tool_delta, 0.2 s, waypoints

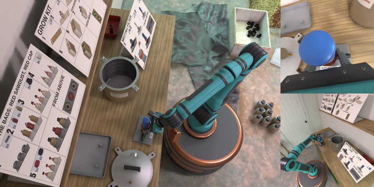R 61 1466 527, -62 78 9, 14 -1 99, 58. Base. Camera 1546, 2 89 45, 100 -2 0

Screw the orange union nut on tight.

R498498507447500566488 B500500500
